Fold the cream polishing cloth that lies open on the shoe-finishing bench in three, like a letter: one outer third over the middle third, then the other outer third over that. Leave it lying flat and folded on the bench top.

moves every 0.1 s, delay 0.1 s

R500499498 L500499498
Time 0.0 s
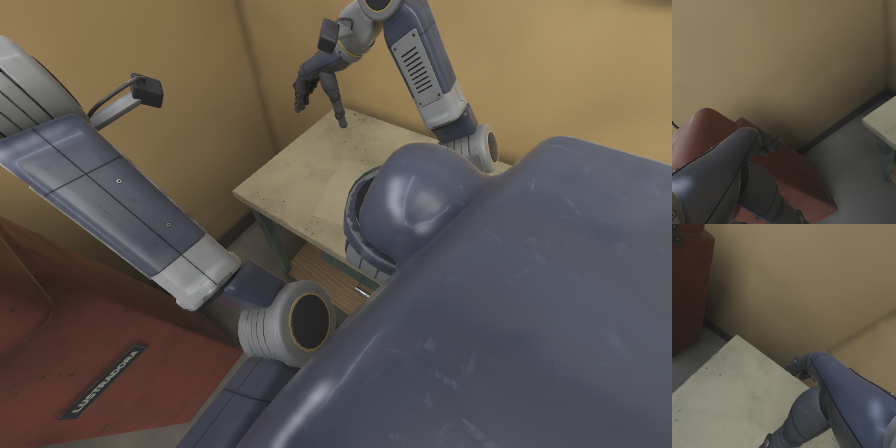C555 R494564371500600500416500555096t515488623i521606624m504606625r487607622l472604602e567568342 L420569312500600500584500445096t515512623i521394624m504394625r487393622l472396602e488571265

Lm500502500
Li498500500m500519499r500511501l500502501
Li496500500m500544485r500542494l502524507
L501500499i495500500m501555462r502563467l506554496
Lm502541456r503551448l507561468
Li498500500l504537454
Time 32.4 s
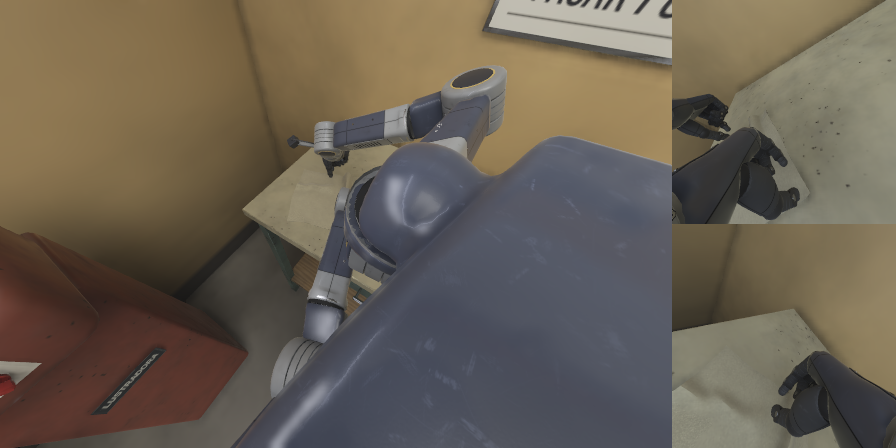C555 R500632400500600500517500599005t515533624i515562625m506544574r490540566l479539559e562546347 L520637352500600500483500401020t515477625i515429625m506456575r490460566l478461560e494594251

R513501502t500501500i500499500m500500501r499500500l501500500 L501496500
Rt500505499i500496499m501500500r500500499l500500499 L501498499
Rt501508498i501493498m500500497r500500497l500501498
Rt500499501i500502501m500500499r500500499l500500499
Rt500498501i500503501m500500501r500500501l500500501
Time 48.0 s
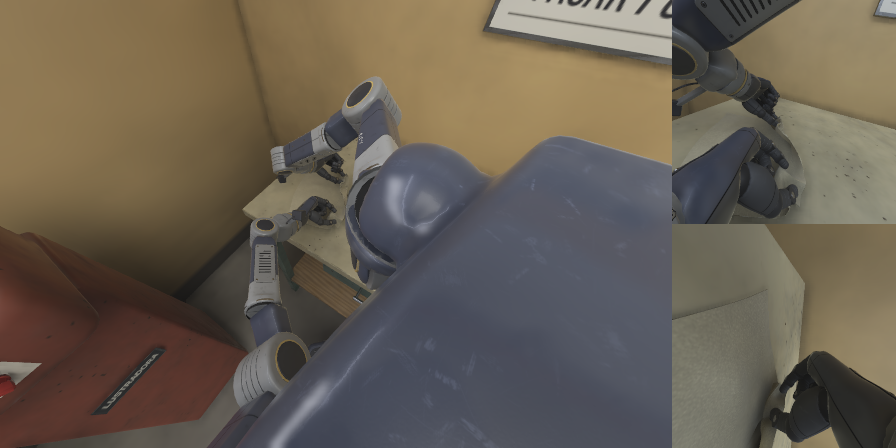C555 R507640401574565486518500598012t515528624i515566625m507543574r490540566l479539559e521556359 L500640358577563511501516401012t515473624i516434625m506457574r490460566l478461559e479601253

R499499499502500508500t501507498i501492498m500500497r500500497l501500497 L500498501493509510500
R499500499501500507500t500505499i500495499 L497499501492508509500
R498500499501500506500t500501500i500499500m500500497r500500497 L497500500494507507500
R497500499501500505500t499494501i499506501m499500502r500500502l500500502 L497500500495506506500
R497500499502500506500i499506501r500500502 L496500500496505507500t501497500i500502500
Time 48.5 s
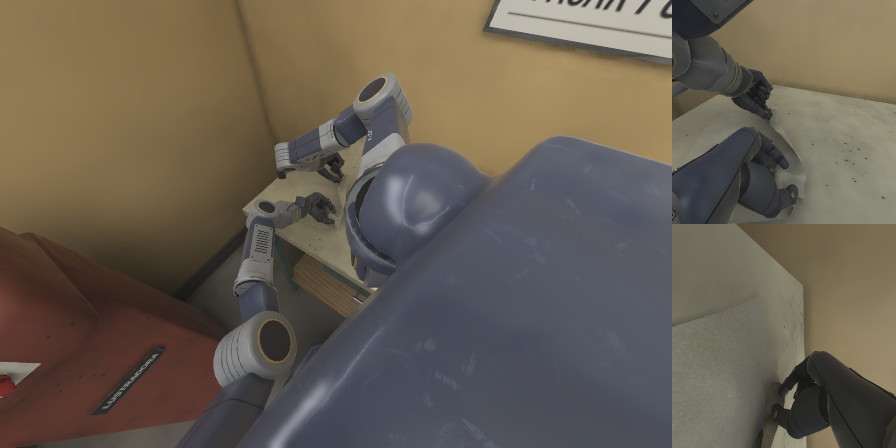C555 R505641401566574487518500598004t515533623i516560624m507543571r490540563l479539557e526555359 L499641358567574493486504401012t515473624i516434625m506457574r490460566l478461559e470590262

R493500501502500511500t500496501l500500503 L489500499499503512500t501493499i501507499m500500498r500499498l501500498
R490500503503500515500m500500501r500500501 L482500498502501516500t501489497i501511497m500500497r500500497
R486500504504500516500 L479501497503500517500t500499500i500501500m500500501r500500501l500500501
R483500504503500516500 L477500498503500516500t500498500i500501500m501500500r500500499l500501500
R482499504503500516500 L475499500503500515500t499508502i498492502m500500502r500500502l500500502
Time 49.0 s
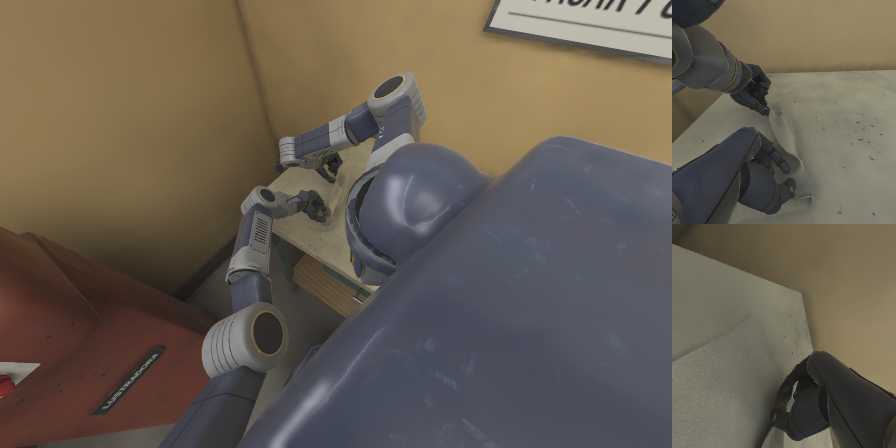C555 R500642403549587491518500598011t515528624i515565625m506543574r490540566l479539560e533554358 L491642358549587491482500402000t516464622i516442623m506457572r490460564l479461558e470590261

R482498504503500516500 L475498500503500515500i499495501e503503498
R482498504503500516500 L475498499503500516500
R483495504503500515500t500496500i500504500e509501498 L478495499503500516500t500505500i500496500m500500501
R486487503503500514500i500505500e512496497 L482486500503500515500t500505500i499495500
R489478501503500513500e516493496 L487479500503500513500t500503500
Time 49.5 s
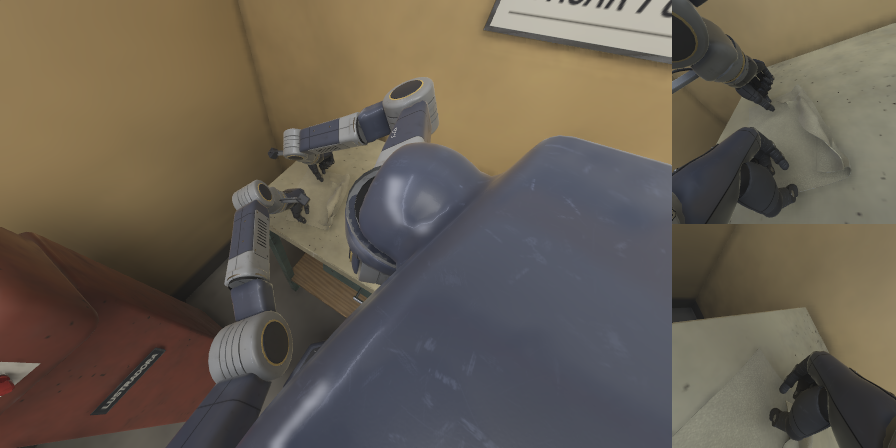C555 R488641406519598496519500598014t515526625i515567625m506543574r490540566l479539560e541554356 L475641359519598496482500402013t515473624i515434625m506457574r490460566l479461560e472593259

R495471500502500512500t500493500i500507500e519488494 L494472499502500511500t500507500i500492500e501498502
R499470499502500509500 L500470498501500509500e506496502
R501480498501500505500 L502479498501500505500
hold
L500499499
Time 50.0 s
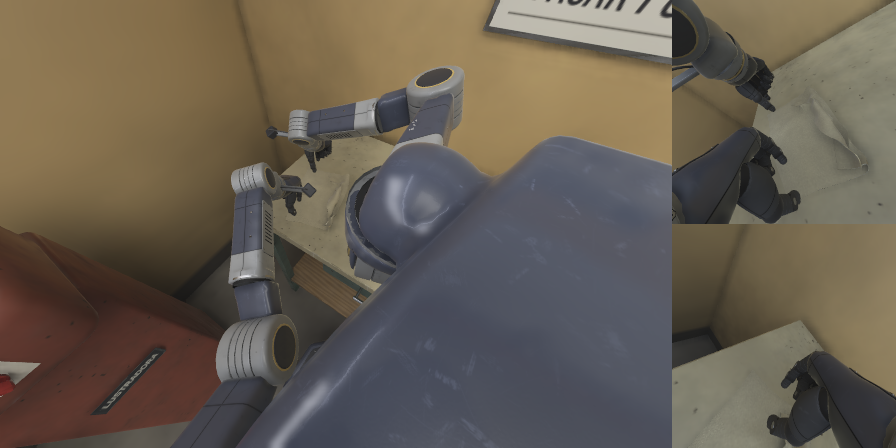C555 R485629407503600500519500598025t515519625i515575625m506543574r490540566l479539560e548549354 L472629360503600500482500402025t515481624i515425625m506457574r490460566l479461560e474593260

hold
hold
R501498498
hold
R501498498
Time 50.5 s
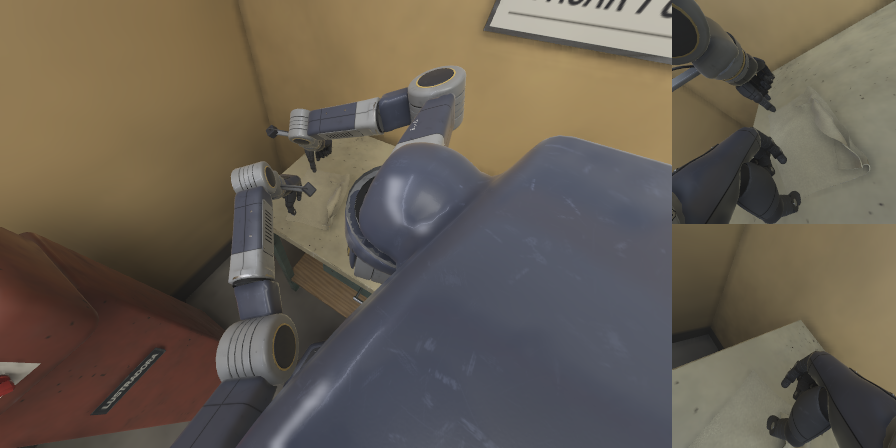C555 R485629407503600499519500598026t515519625i515575625m506543574r490540566l479539560e548549354 L472629360503600499482500402025t515481624i515425625m506457574r490460566l479461560e474592260

hold
hold
R500498496500496501500 L497499497
R499498492500492503500t500501500 L493499495500500501500
R498497487500488504500i500499500 L489498492
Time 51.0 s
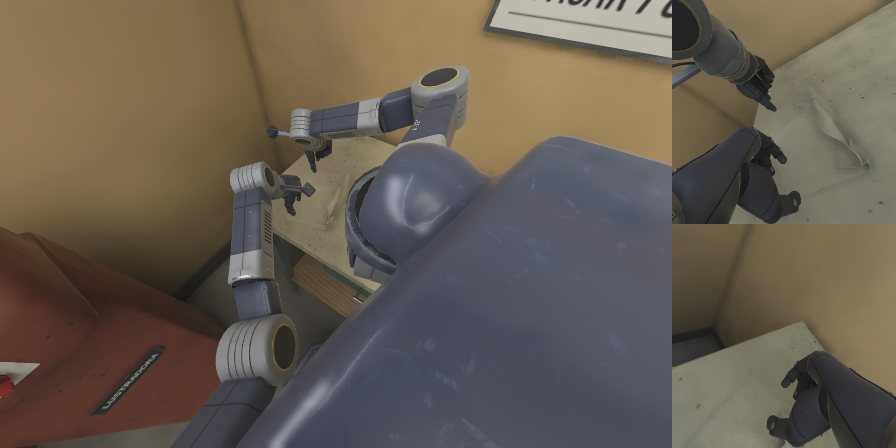C555 R485629405501600499513501599026t515519625i515575625m506543574r490540566l479539560e551549353 L471629359503600499482500402025t515481624i515425625m506457574r490460566l479461560e474593259

R497497484499484505500t500502500i500501500 L486497491501501501500
R498498483498482505500t500506499i500496500l500500499e521497489 L485498490501501501500
R499499483498482505500t500501500i500498500l500501500 L485498490500500501500
R500498483498482505500t500504500i500497500 L485498491500500501500
R500499483497483505500t500499500 L485498491500500502500
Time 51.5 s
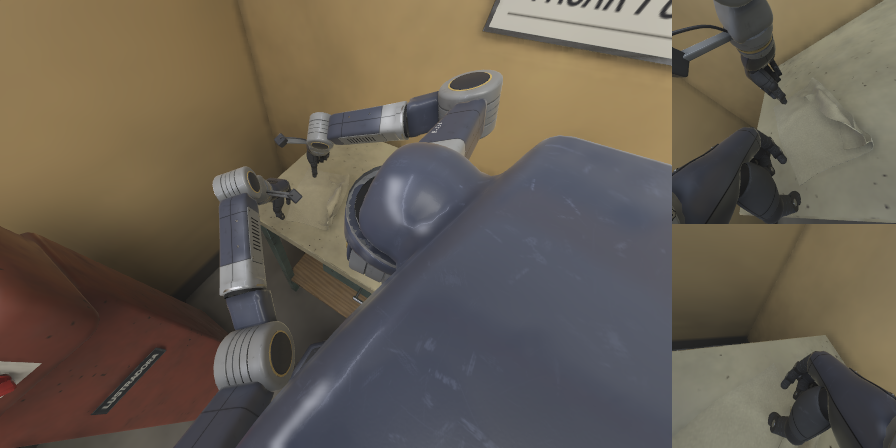C555 R483628398494600496483503599021t515522624i515573625m506543574r490540566l479539560e560548348 L464628355501600500481500402025t515481624i515425625m506457574r490460566l479461560e472596257

R501499484497483505500t500503500i500497500l500500499 L488498492
R502499483497483504500t500499500i500501500l500499500e512495490 L492499494
R503500483496482504500i499500500e510494491 L496499496
R503501482496482504500t499500500
R504501483496483503500t500499500i500499500
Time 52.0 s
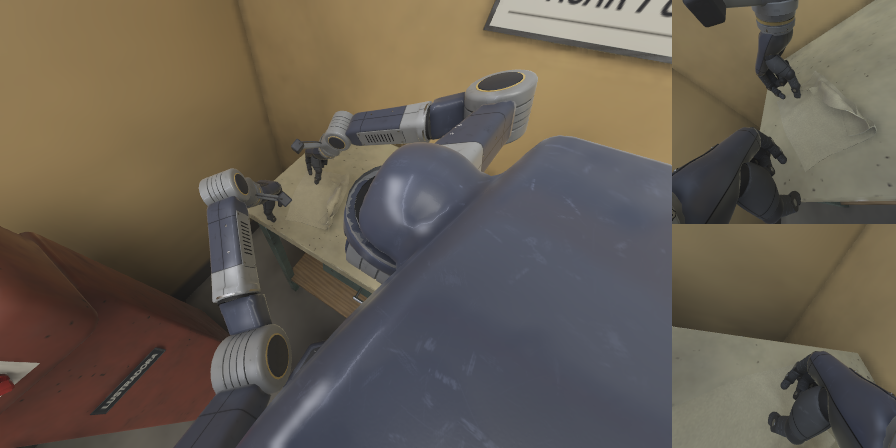C555 R484628388489598485448507585020t515523624i515572625m506543574r490540566l478539560e570546341 L459627353500600500481500402025t515481624i515425625m506457574r490460566l479461560e471598256

R504501483496483503500t500501500i500498500
R505501483496483503500t501504499i501496499l500500499 L500499499
R505502482495482502500t500501500i500498500l501500500
R506502481495482502500t500503500i500497500e507520493
R506502482495482502500t500500501i500499501
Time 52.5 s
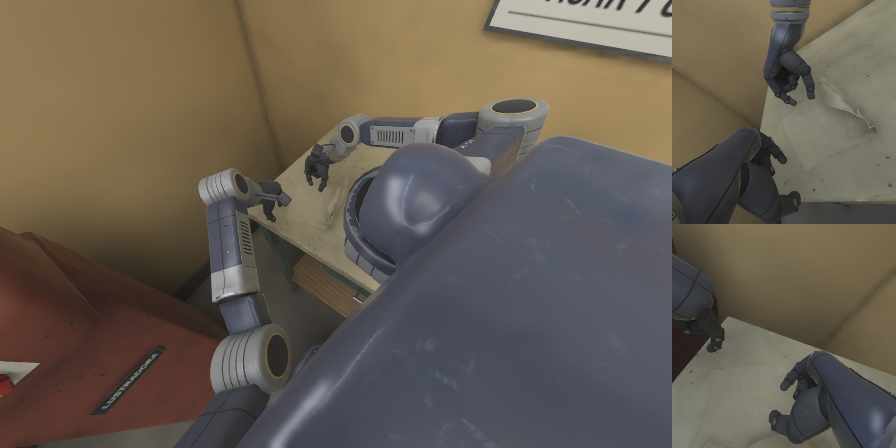C555 R487629378491596473423510563017t515525624i515570625m506543574r490540566l479539560e575555336 L459627353500600500481500402025t515481624i515425625m506457574r490460566l479461560e471598256

R507503482495482502500t500503500i500498500
R508503481495483501500t500499500i499500500
R509503481495483501500t500499500
R509503482495482500500t500501500i500499500e498508501
R510504481495482500500t500501500i500499500e496506503
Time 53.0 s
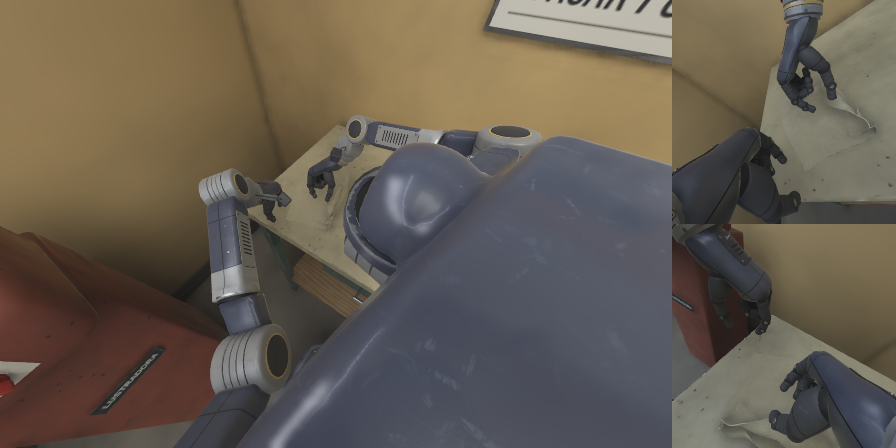C555 R491631369498593463408513537016t515525624i515569625m506543574r490540566l479539560e576563334 L459628353500600500481500402025t515481624i515425625m506457574r490460566l479461560e471598256

R510504482495484500500
R508503485496487500500i500499500
R506502488497490499500
R504501493
hold
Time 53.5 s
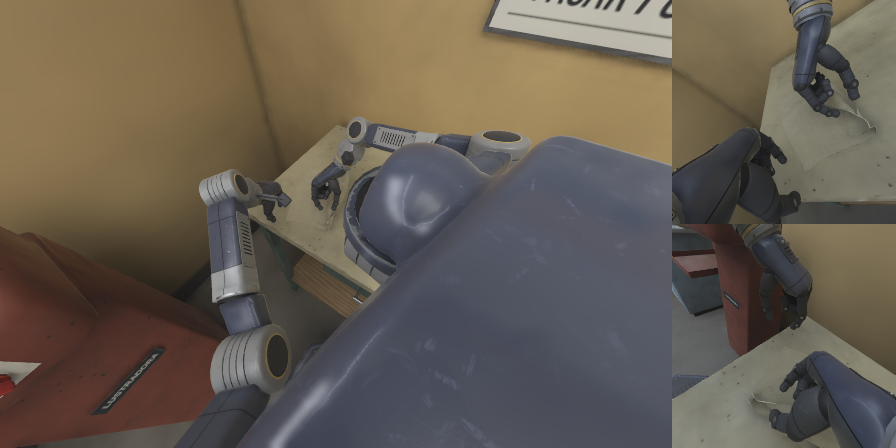C555 R495633361508590457402515512014t515526624i515568625m506543574r490540566l479539560e575566335 L459628353500600500481500402025t515481624i515425625m506457574r490460566l479461560e471598256

R501499499500500500500
hold
R500500498
R500507494500500499500
R500514491500499499500
R500516492
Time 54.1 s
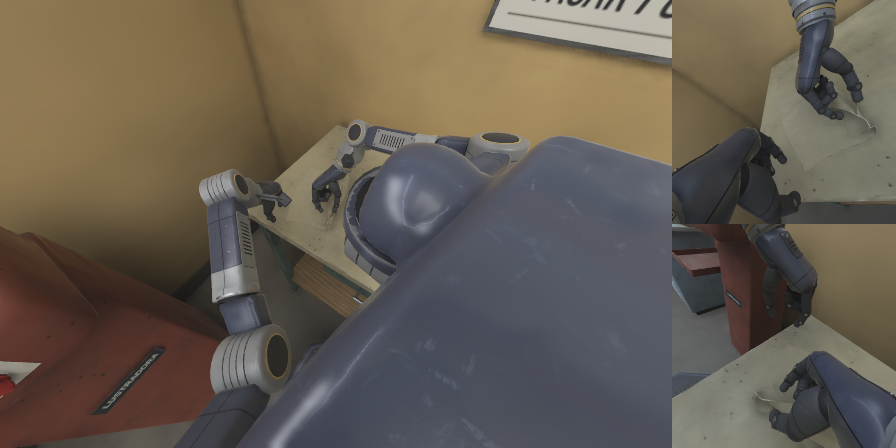C555 R496636360509590457402516511014t515526624i515568625m506543574r490540566l479539560e575566335 L459628353500600500481500402025t515481624i515425625m506457574r490460566l479461560e471598256

R500514495t500503500i500497500e499505500
R501508498t500504499i500496499l500500499
R502503498t500503500i500497500l500501500
R502500498i500498500
R502499498t500505499i500495499m500500498r500501498l500500499
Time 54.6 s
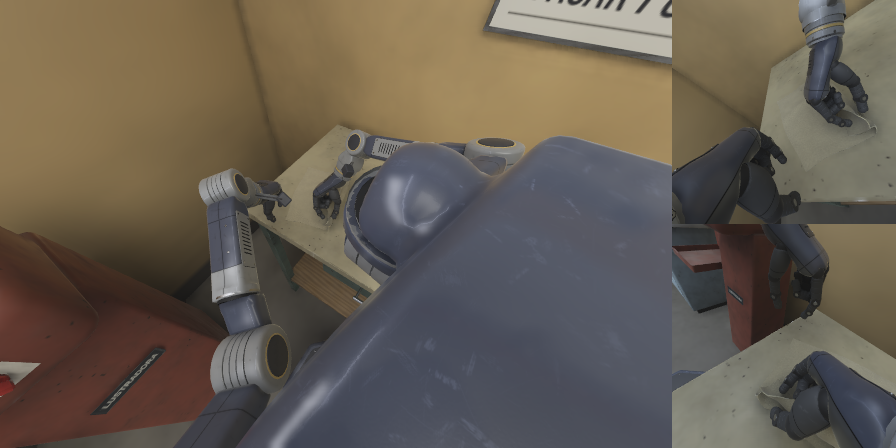C555 R496641358510590457402516511009t515530624i515565625m506543574r490540566l479539559e575569334 L459628353500600500481500402025t515481624i515425625m506457574r490460566l479461560e471598256

R502499499t500504500i500496500m500500501r500501500l500499500
R502499499i500496500r500500501
R502499498t500502501i500498501l500500501
R503499498t499503500i500496500
Rt500504500i501495500
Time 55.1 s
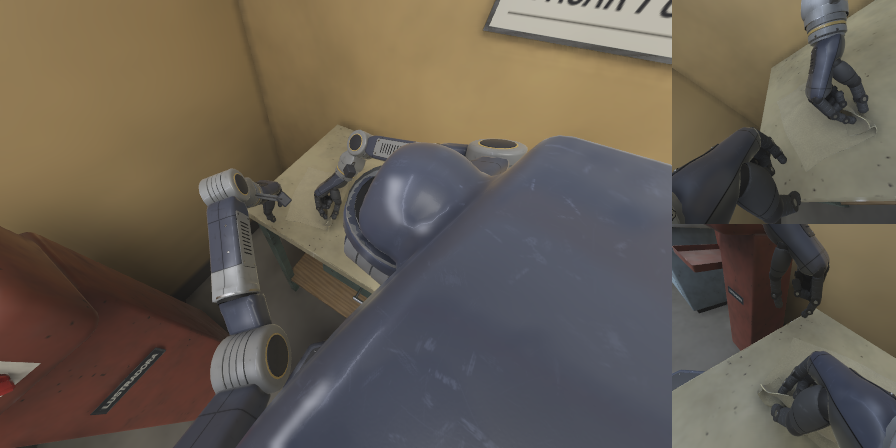C555 R497641358510590457402516511002t515534624i516559626m506543575r490540566l479539560e576569333 L459628353500600500481500402025t515481624i515425625m506457574r490460566l479461560e471598256

R502499498t500505500i501495500
Ri500495500
R501498499t500504500i500495500
R500494499500499497500t500504500i501495499
R499489500499497493500t500505500i501494499
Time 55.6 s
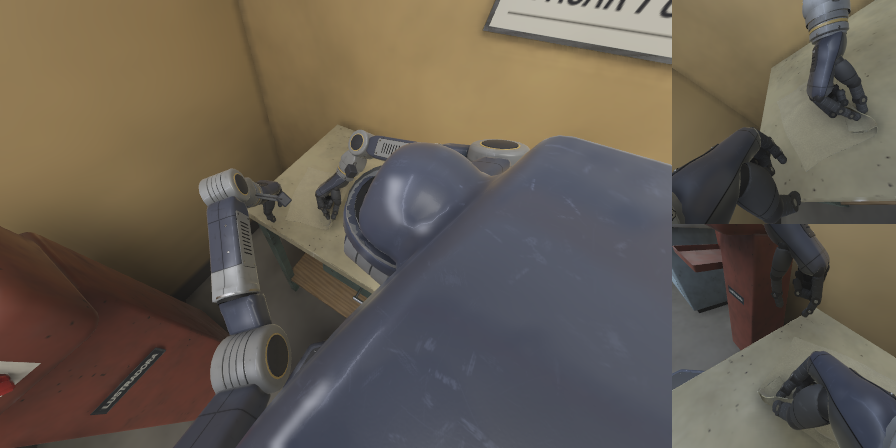C555 R498640358510590457402516511000t515539625i516554626m506543575r490540566l479539560e576569333 L459628353500600500481500402025t515481624i515425625m506457574r490460566l479461560e471598256

R501483500498495490500t500507499i501494498
R504480501498495489500t500507499
R508481500498495488500t500505499i500497499
R511482499498495488500t501509497i502491497m500500498r500500499l500500499e489476512
R513486499498495488500t501514495i502486495m500500497r500500497l501500497e488479512
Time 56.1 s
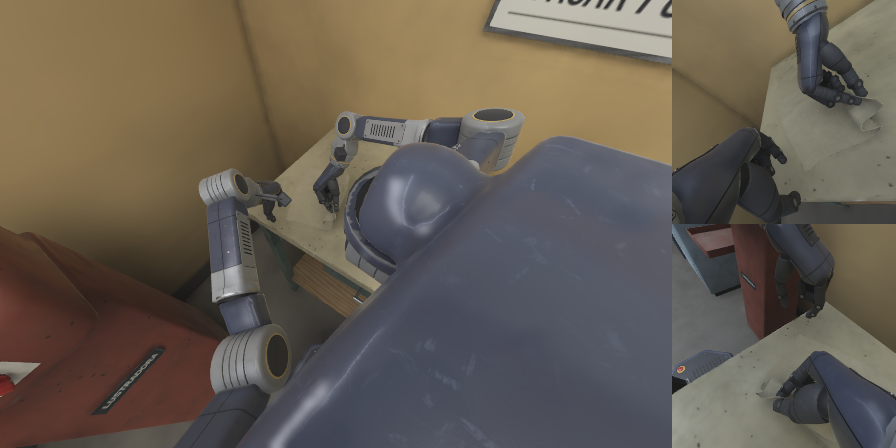C555 R502630359534583456407538500000t515541625i516554626m506543574r490540566l479539560e569555341 L459627353500600500481500402025t515481624i515425625m506457574r490460566l479461560e471598256

R512490499498495489500t502517493i503483493m500500497e489485509
R507494499498497493500m500500497r500500497l501501497
Rm500500497r500500497l501500497
Rm500500497r500500497
Rm500500497r500500497l500500498
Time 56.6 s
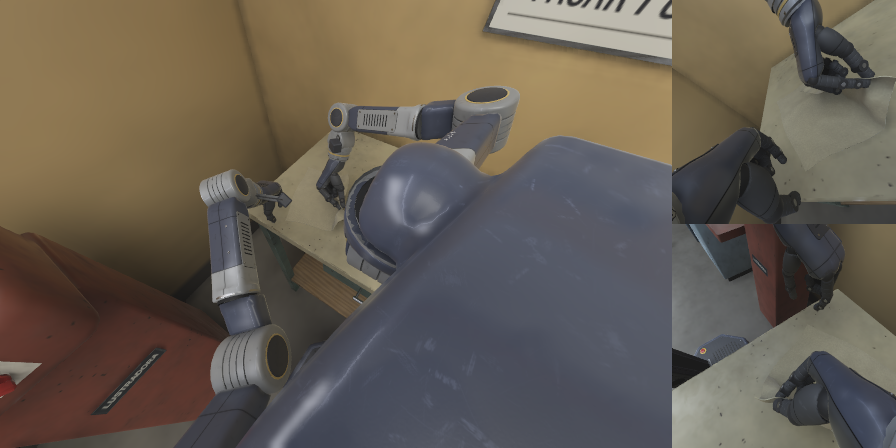C555 R505628359544578456412547495000t515541625i517552626m506543569r490540561l479539555e566552344 L459628353500600500481500402025t515481624i515425625m506457574r490460566l479461560e471598256

Rm500500497r500500497l500500498
Rm500500497l500500498
R500500499m500500497r500501498l500501498
R499501499m500500497
Rm500501498r499501498
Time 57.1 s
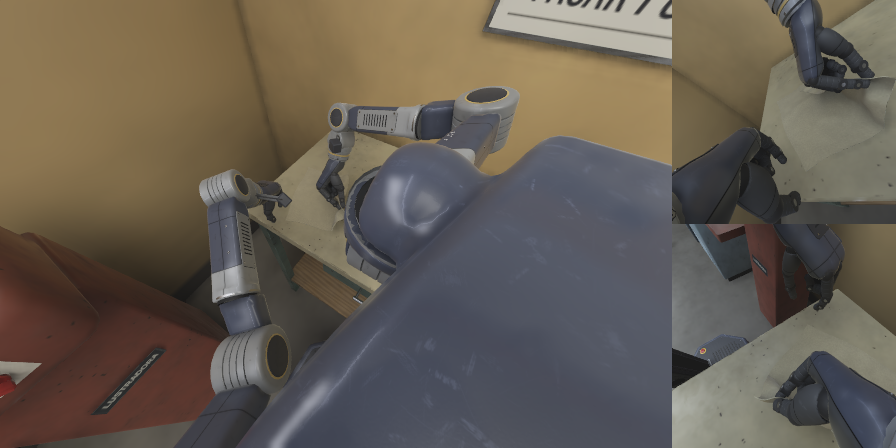C555 R505628359544578456412547495000t515541625i517552626m506543565r491540558l479540552e566552344 L459628353500600500481500402025t515481624i515425625m506457574r490460566l479461560e471598256

R500500498m500501498r499501499l500501499
Rm500501499
Rr500502499l500501499
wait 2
R503503497500498498500
R505507496500497495500
R503509497500497493500
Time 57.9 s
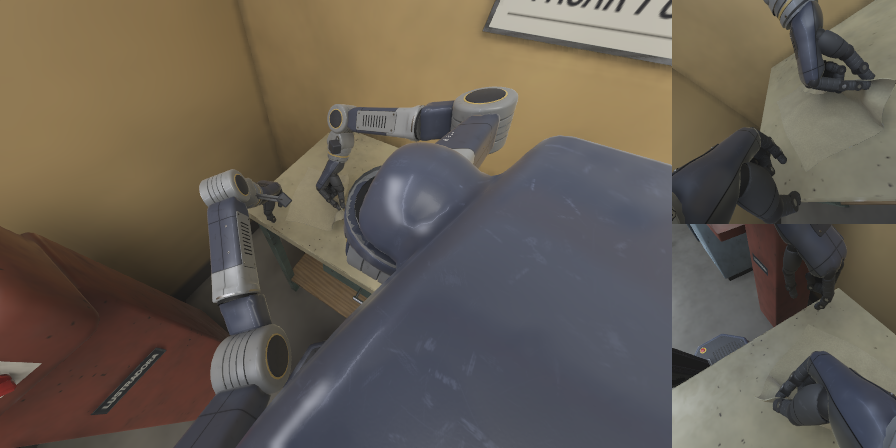C555 R506629359546577456413548494000t515541625i517552626m506545563r490543556l478542551e566553344 L459628353500600500481500402025t515481624i515425625m506457574r490460566l479461560e471598256

R498509498499497493500
R489505498499496493500
R481502500499496493500
R476504501499497493500e466502518
R475509501499497493500e463504516
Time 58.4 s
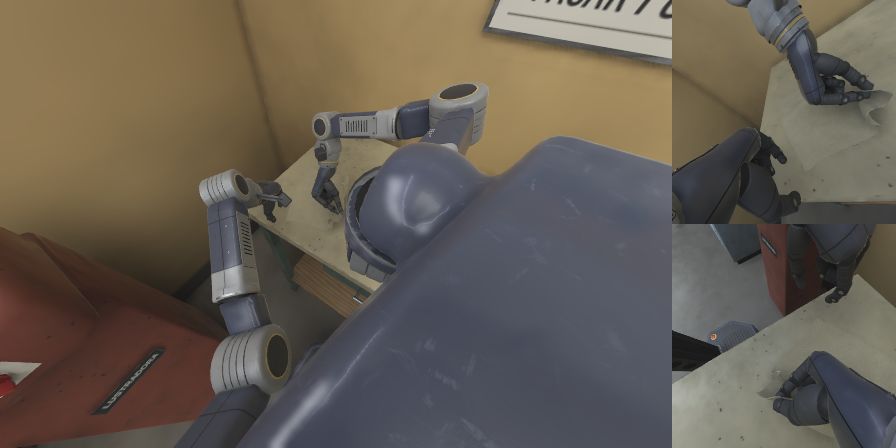C555 R501633359560569458421560487000t515541625i517552626m506545563r490543556l478541551e552554353 L459628353500600500481500402025t515481624i515425625m506457574r490460566l479461560e471598256

R477512501499497494500
R480513501499498495500
R485513501500498496500
R490511500500498497500
R495506499
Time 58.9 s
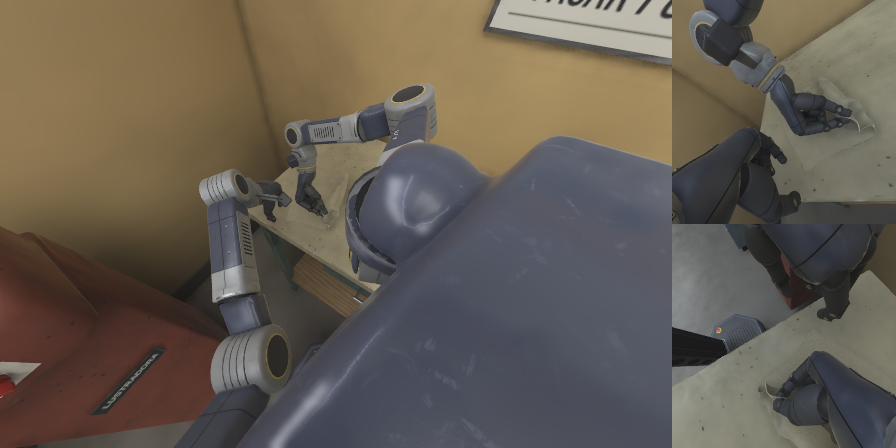C555 R491639360568561460429568482000t515541625i517552626m506545563r490543556l478541551e537559357 L459628353500600500481500402025t515481624i515425625m506457574r490460566l479461560e471598256

hold
R500499499
hold
R499499499500501500500 L500499498
R495500500500505498500 L498498496
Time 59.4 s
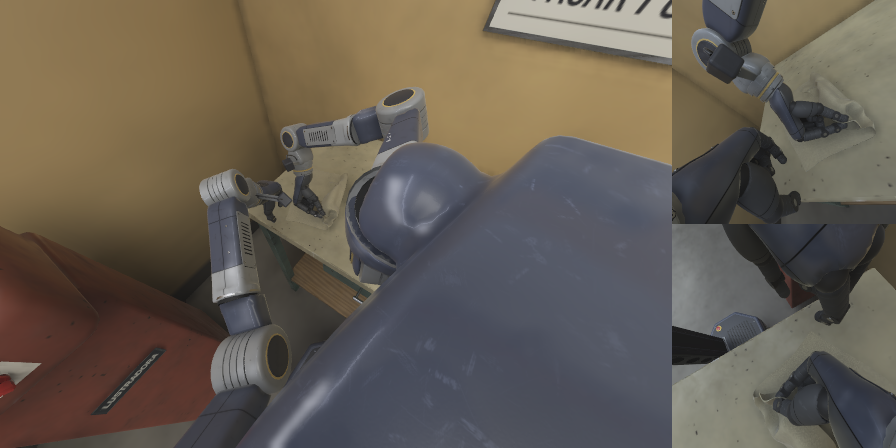C555 R490640360569561460429568482000t515541625i517552626m506545563r490543556l478541551e536559358 L459628353500600500481500402025t515481624i515425625m506457574r490460566l479461560e471598256

R490502500500510497500 L495497493
R489503500499512497500 L492495490
R490502500499512498500 L491494487
R493501500500510499500e495500501 L492495488
R497499499500507500500t501516494i502485494e500499500 L495496492
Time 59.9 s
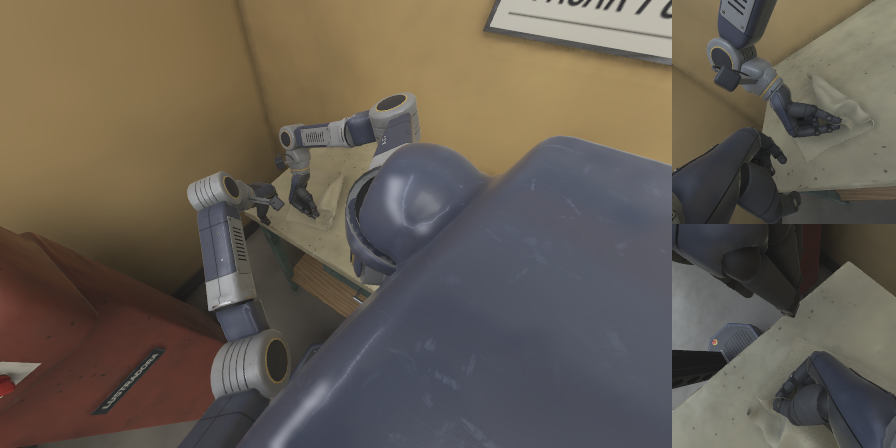C555 R484642360563557447430571494000t515541625i517552626m506545563r490543556l478541551e533562358 L455626349500600500482500402025t515481624i515425625m506457574r490460566l479461560e471600255

R500497499501505502500t500510496i501490496m500500502r500500502l500499501 L498498495
R501496499503504505500t500499498i500501499m500499505r500499504l501498506
R501496499504504508500t500492499i499509500m500500507r500499506l501498505
R499497499505505510500t500491500i499510500m500499505r500499504
R493498500506506512500t500492500i499509500m500500502l500500502
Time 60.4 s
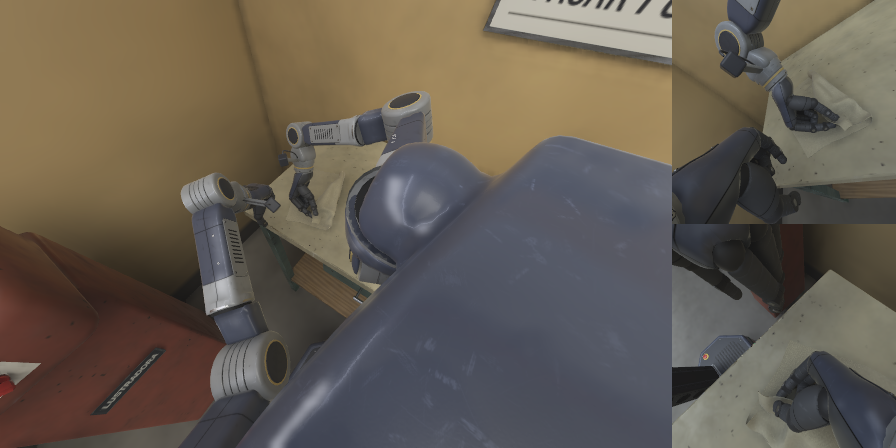C555 R483641361550566444423563505001t515535624i516559625m506544570r490541562l479539556e541561356 L454625347500600500481500402025t515481624i515425625m506457574r490460566l479461560e470601254

R488498501506506513500t500497500i499504500m500500502r500500502l500500502e520502493
R486496503507506513500i500501500m500500502e517500494
R487492507509507513500t500497500i499502500m500500502r500500502l500500502
R493482515510507513500i500502500m500500502r500500502
R500473524511506512500t500495500i500504500m500500502l500500502
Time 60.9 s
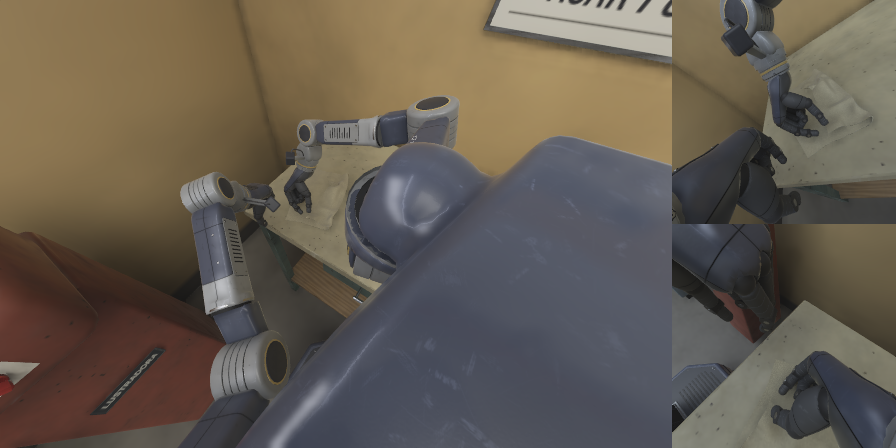C555 R476637365525583451412540523009t515530624i515564625m506544572r490541564l478539559e553560352 L454625347500600500481500402025t515481624i515425625m506457574r490460566l479461560e470601254

R506472533512508509500r500499501
R508476535511509507500m500500501r500499501e514490493
R506486523507506505500
R502495507
hold
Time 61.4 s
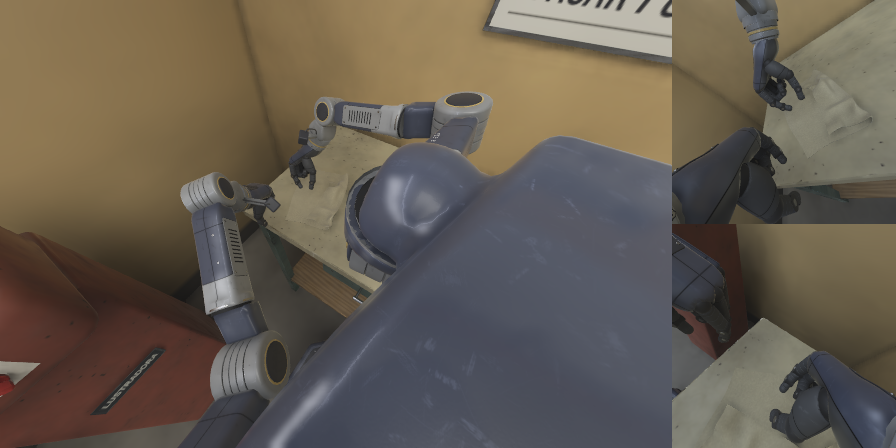C555 R478628380510592462411525538014t515527624i515567625m506544574r490540566l478539560e559556349 L454625347500600500481500402025t515481624i515425625m506457574r490460566l479461560e470601254

hold
R503499500501504500500t500503500i500497500 Lt500496500i499503500
R506499502502508500500t500504500i500496500 Lt501488500i500511500
R508500505504512501500i500496500 Lt500488500i500511500
R509500506505515501500t500503500i500495500 Lt500489500i501512500
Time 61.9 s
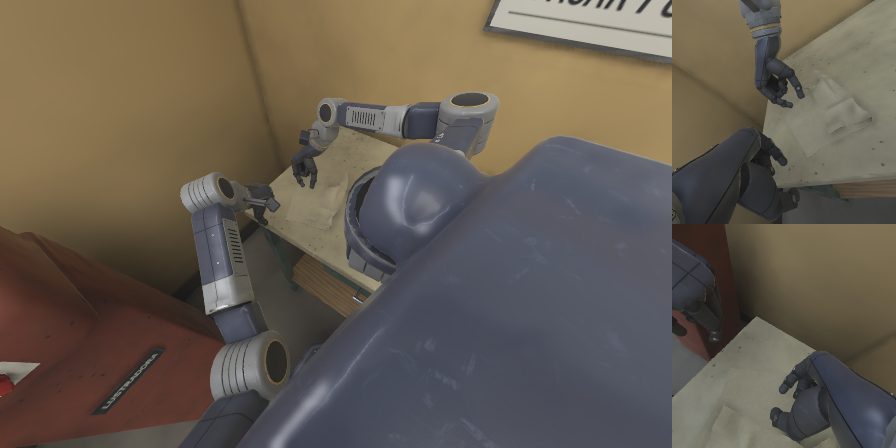C555 R479628381507593464414524546009t515529624i516564625m506544574r490540566l478539560e561556347 L454625347500600500481500402015t515474624i515431625m506457574r490460566l479461560e470601254

R511500507505516500500t500503500e510489493 Lt500499499i500503499r500500499
R511500507505517500500e509486493 Lt501494498i501508498m500500498r500500498l500500498
R510500508506517500500t500499500e507484494 Lt500500501i500501500m500499500r499500500l500501500
R510501508506517499500t501503499i501494498m500500499r500500499l501500499 Lt500497500i500504500m500500499r499500500l500500499
R510501507505517499500t500501500i500499500m500500501r500500501l501500500 L500498499t500494498i501507498m500500497r500499498l501500498
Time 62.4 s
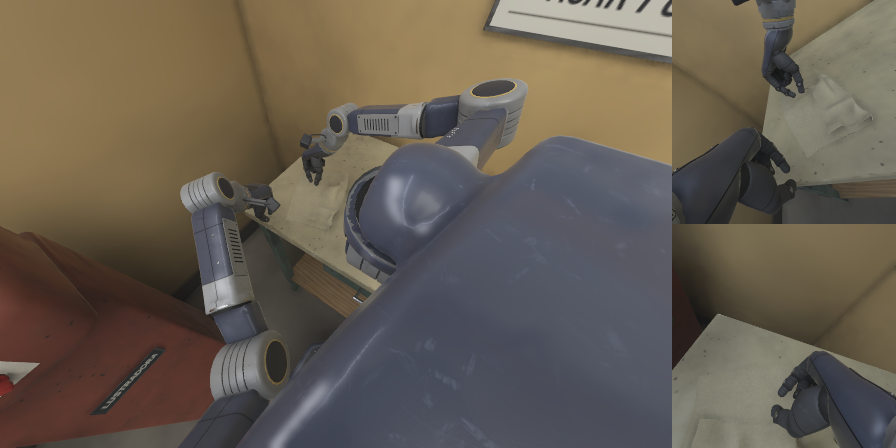C555 R484629386496596473433518572005t515532624i516560625m506544574r490540566l478539560e567549343 L454625347500600500481500402003t515467624i516440625m506456574r490460565l478461559e470601254

R510501507505517499500t500502500i500497500m500499500r499500500l500500499 L501499499t500499500i500499500m500500501r500500501l501500500
R510501507505517498500t500506498i501494498m500500498r500500498l500500498 L506501501t500496499i500502499m500500501r501500500
R509501506505517498500t500500501i500502501m499500500r500500501l500499500 L513503504t499503502i499496502m500500502r500500502l500500502
R509502507505517498500i499504501m500500501r500500501l500500501e493489503 L520506508t500499500i500501500r500499500
R509502508505517498500 L525508510t500503501i500497501r500500501
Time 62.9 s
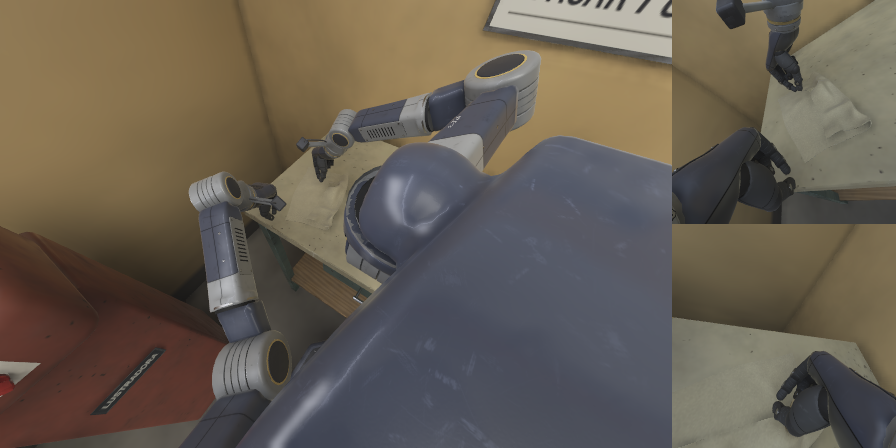C555 R489630391492598484461512591000t515536623i516556625m506544573r490540565l479539559e566540343 L458626349500600500481500402000t515464624i516442625m506457574r490460566l479461559e471601254

R509502507504517497500 L527509511
R509503507504518497500i500501500 L527509511
R509505508504518496500 L527510511501500499500
R509506508504518496500e490509509 L527511511
R509507508504518496500e487508510 L525513511
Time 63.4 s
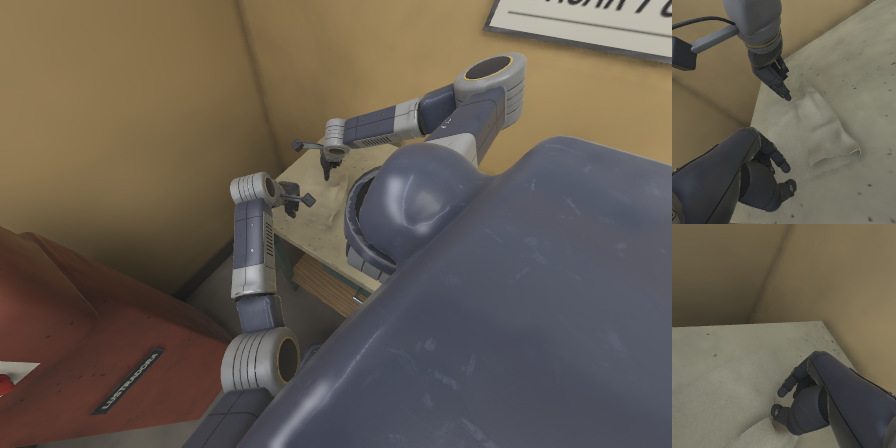C555 R495633397495600495497505600003t515534625i516559625m507543574r490540566l478539560e562543346 L474633357501600500481500402002t515466624i516441625m506456574r490460566l479461560e475597256

R508511507504517496500 L524516510
R507519505503513496500 L521519508
R505525503502509497500 L516521506
R503519501501505499500 L508516502
R501508500 L502507499
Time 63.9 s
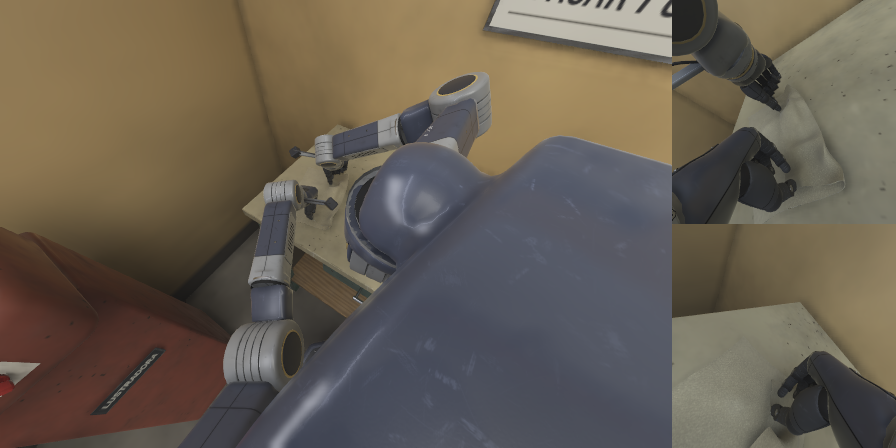C555 R498643400500600500519500598003t515533625i516559625m507543574r490540566l478539560e557551350 L483643361500600500481500402002t515466624i516441625m506456574r490460566l479461560e476594258

R501501502t500501500 L501502494
R501502505 L501501491
R502502508i500501500 L502501490i499500501
R503502509t500502499 L502501490t500498500i500502500r500500499
R503502509t500503499e496499502 L502501490t501493499i501507498m500500497r500500497l500500497
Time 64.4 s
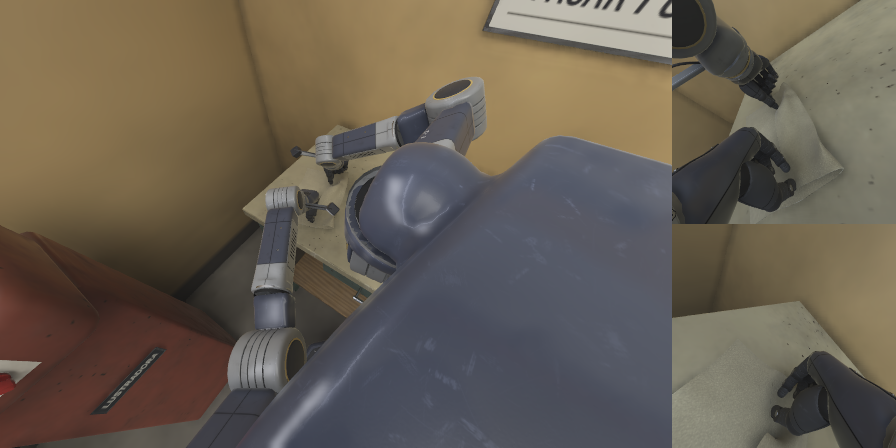C555 R499643404500600500519500598005t515531625i516559625m507543574r490540566l478539560e557552351 L484643359501600501481501402002t515465624i515439626m506456574r490460566l479461560e477597257

R503502508t500505498i499502500 L501502491t500494499
Rt501506499 L501501494t500498500i500504499m500500497r500500497
Rt501506499i499502501 Lt500502500i500499500m500500497r500500497l501499498
Ri500499500 Lt500503501m500500498r500499498
Rt501509497i501494498m500500497r500500497l501500498 Lr500499500
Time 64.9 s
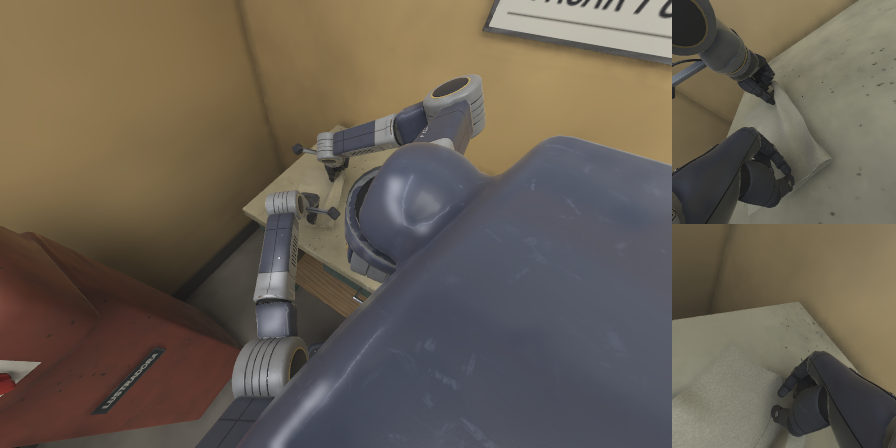C555 R499643406500600500519500598003t515533624i516558625m507543574r490540566l478539560e556551351 L484643356501600501481501402000t516460623i516444624m506456569r490460562l479460556e478600254

Rt501509498i501493498 Li500499501m500500501l500500501
Rt501506498i501496499m500500497r500500497l501500497 Lt499503501m500500502r500500502
Rm500500497r500500497 Ll500501502
Rt501502500i500502501m500500497r500500497l500500498 Lm500500502
Rt500501500i499503501m500500497l500501498
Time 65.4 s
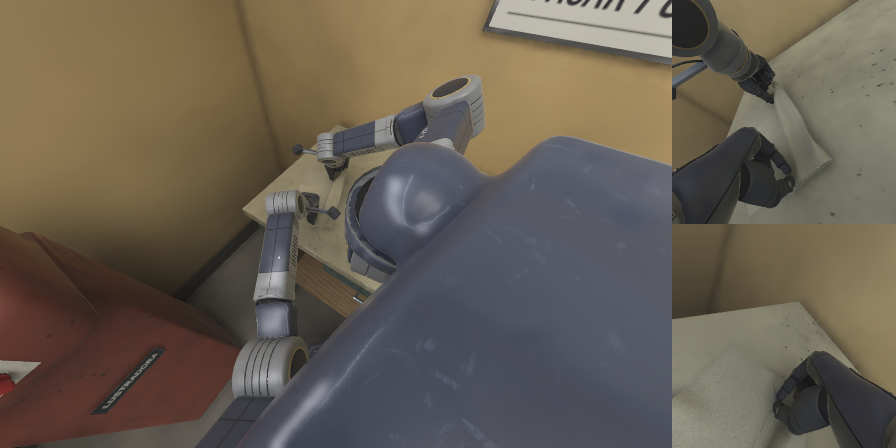C555 R499643406500600500519500598000t515537623i517553624m507544570r490540562l479539557e556552351 L484643356501600501481501402000t515461624i516443625m506456571r491459563l479460557e478600254

R500498500500500499500t500500501i499503501r500501499 L500500499r500500501
R497491500500500498500t500497500i499505501m500500501r500501501l500500501 L499494499500500501500t500504500i499497500m500500501l500500501
R491483501499500496500t500495501i499507501m500500502r500500503 L496487500t500506501i499495501m500500502r500500502
R482481502498500491500t500485501i499516501m500501504r500501503 L489482503501500502500t500515500i499486500l500500502e500491506
R474484503498500486500t500494500i499506500r500500502l500500502 L482482506501500504500t500506500i499495500l500500501
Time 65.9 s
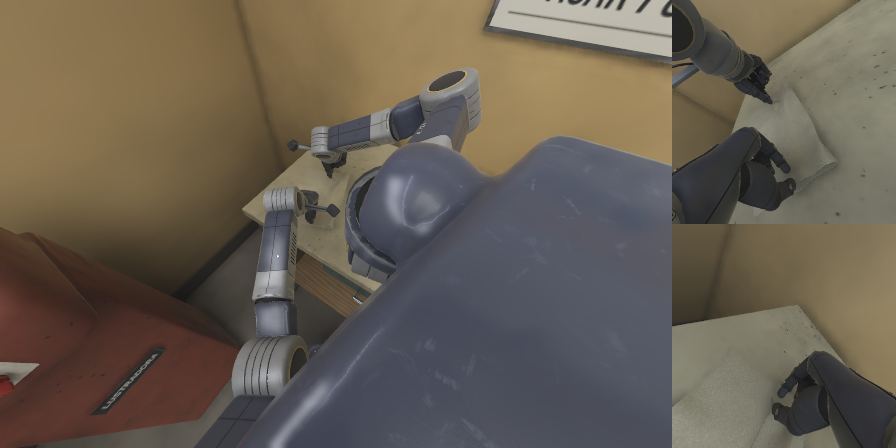C555 R495638407508600498519500598007t515531624i516562625m507544571r490541563l478540557e550548353 L482639357499600501481501402006t515468624i516438626m506456574r491460565l479461559e478599254

R469490503498500485500t500489500i500510500r500500502 L478487508501500505500t500511500i499490500
R469495504497500485500t500498500i500502500m499500502l500500502e446502513 L475492509502500506500t500503500i500497500
R471499504497500484500t500492500i500508500r500500502 L475496509502500506500t500509500i500492500
R473499503498500485500m500499501 L477498509501500505500
R478500502498500488500m500499501l501500501 L482499507501500504500
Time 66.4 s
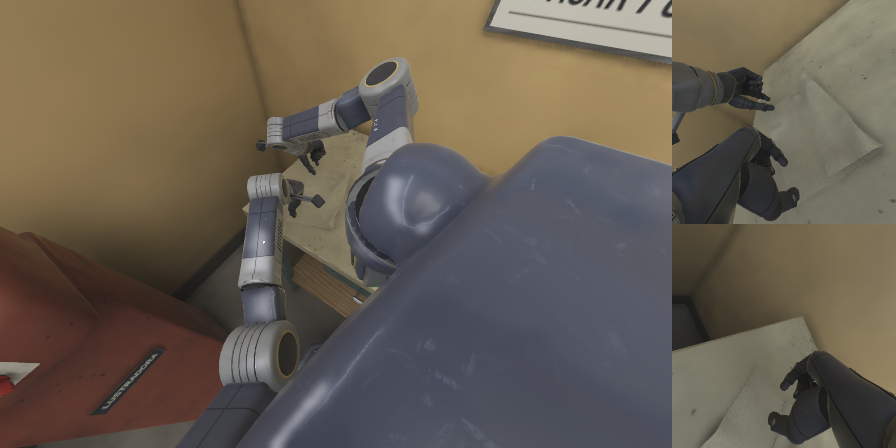C555 R482635409534594494519500598022t515522624i515572625m506544574r490541566l478539559e527549359 L470635362490599503481501402021t515478624i515428625m507456574r491459566l479461560e475595258

R485500501499500492500 L487500503501500503500
R493500499500500496500 L494500500501500502500
Rr500499500
hold
hold
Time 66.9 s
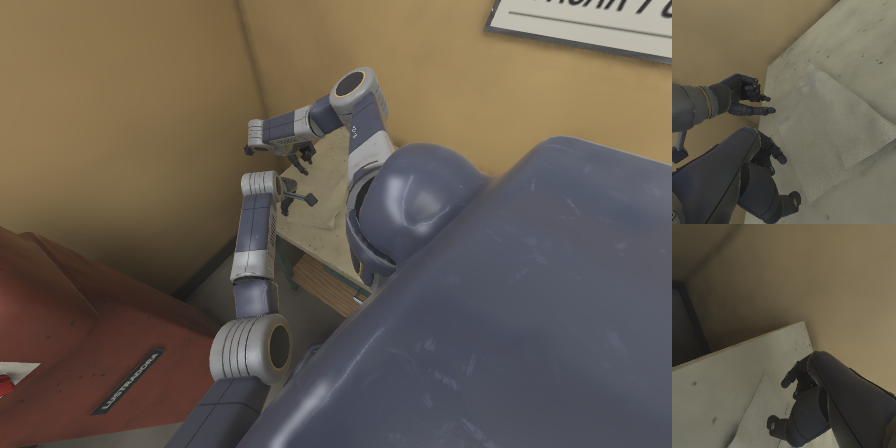C555 R477636410543590492519499598026t515519624i515575625m506543574r490540566l479539560e514552359 L465635364486599504481501402026t515481624i515425625m507456574r491459566l479461560e472593260

L500499499
hold
R499501499 L499501498500499498500
R497505500 L500505498500498495500
R495511500499499500500 L499512499499497492500
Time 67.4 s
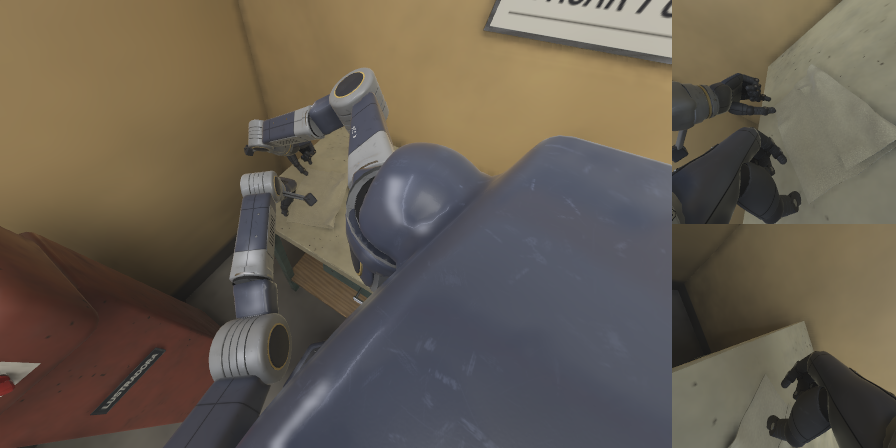C555 R476636410543590492519499598026t515519624i515575625m506543574r490540566l479539560e514553359 L465636364488599504482501402026t515481624i515425625m507456574r491459566l479461560e472593260

R494516500 L498517499499497491500
R495516500 L499516499500498493500
R498512499e493507498 L500512498
R501505498 L500506498500500499500
Rt500501500 Lt500499500i500501500
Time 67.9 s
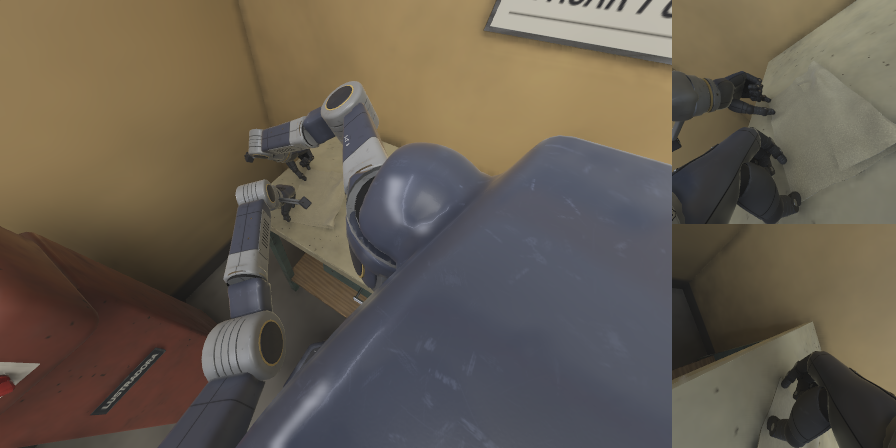C555 R474643411543590492518500598025t515519624i515575625m506543574r490540566l479539560e510558358 L465643365499600502486502401026t515482624i515425625m507456574r491459566l479461560e469592261

R501503498t500503500i500497500 L500503499t500497500i500503500
R500503497t501508499i501492499m500500498r500501498l500500498 L500503500t501492499i501509498m500500498r499500498l500500498
R500503495t502514498i502486498m500500497r500500497 L501503501t501486498i501514497m500500497r499500497l501500497
R500503495t502514497i502485497m500500497r500500497l501500497 L501503501t501485497i501513497m500500497
R500502495t502511498i502487498m500500497r500500497 L501502501t501489498i501509498m500500497r500500497l501499497
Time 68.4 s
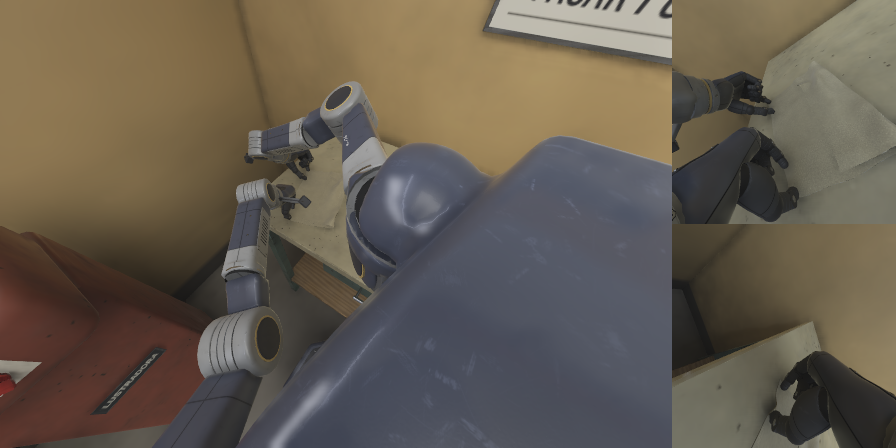C555 R474644410543590492518499598013t515527623i516568624m506543572r490540564l479540558e509558359 L465644366499600502486502401012t515473623i516436623m507456572r490460563l479461557e468591262

R500502494t501508498i501491498m500500497r500500497l501500498 L500502501t501492499i501506499m500500497r500500497
R500502494m500500497r500500497l500500498 L500501501i501505500m500500497l500500498
R500502494t500505500i500494499m500500497r500500497l500500498 L501501501t500495500i500504500m500500497r500499497l500500498
R500502494t500504500i500495499m500500497r500500497l500500498 L501501501t500495499i500504499m500500497l500500498
R500501495i501494499m500500497l500501498 L501501501t500494499i500505499m500500497r500499497l500499498
